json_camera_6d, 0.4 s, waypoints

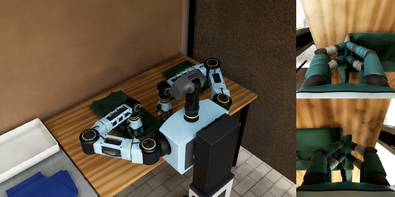R 99 113 1803, 4 77 64, 63 48 -61, 1, tips 19 -10 129, 19 6 127, -19 8 128, -19 -8 128. L -70 204 1703, 4 76 64, -62 -49 62, 0, tips 19 8 128, 19 -6 127, -19 -8 128, -19 7 128. Base. Camera 1364, -4 -77 -64
{"right": {"position": [0.099, 0.113, 1.803], "rotation": [0.776, -0.426, 0.464, 0.629, 0.482, -0.610], "gripper": 0.001, "thumb": [0.019, -0.010, 0.129], "index": [0.019, 0.006, 0.127], "middle": [-0.019, 0.008, 0.128], "ring": [-0.019, -0.008, 0.128]}, "left": {"position": [-0.070, 0.204, 1.703], "rotation": [-0.784, 0.422, -0.455, -0.619, -0.488, 0.615], "gripper": 0.000, "thumb": [0.019, 0.008, 0.128], "index": [0.019, -0.006, 0.127], "middle": [-0.019, -0.008, 0.128], "ring": [-0.019, 0.007, 0.128]}, "base": [0.000, 0.000, 0.000]}

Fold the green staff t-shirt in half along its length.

{"right": {"position": [0.076, 0.069, 1.803], "rotation": [0.777, -0.422, 0.467, 0.629, 0.495, -0.600], "gripper": 0.000, "thumb": [0.019, 0.013, 0.116], "index": [0.019, -0.024, 0.105], "middle": [-0.019, -0.025, 0.105], "ring": [-0.019, 0.024, 0.105]}, "left": {"position": [-0.094, 0.160, 1.703], "rotation": [-0.785, 0.420, -0.456, -0.619, -0.502, 0.604], "gripper": 0.000, "thumb": [0.019, -0.013, 0.116], "index": [0.019, 0.024, 0.105], "middle": [-0.019, 0.024, 0.106], "ring": [-0.019, -0.024, 0.105]}, "base": [0.000, 0.000, 0.000]}
